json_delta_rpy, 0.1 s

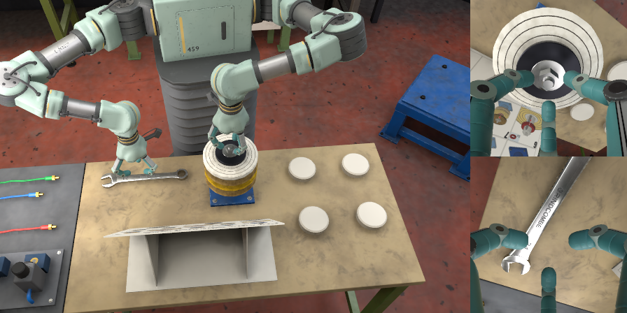R 318 -272 869, 4 -1 -100, 99 -11 4, 48, tips 0 -32 133, 27 16 132, -28 16 133. L 399 10 1027, 0 0 -100, -82 58 0, 38, tips 0 27 147, 24 -13 147, -23 -13 147. Base. Camera 1102 -131 1936, -58 13 -80, 21 98 0

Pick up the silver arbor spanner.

{"left": {"position": {"x": 0.4, "y": 21.5, "z": 4.5}, "rotation": {"roll": 0.0, "pitch": -0.1, "yaw": 4.2}}}
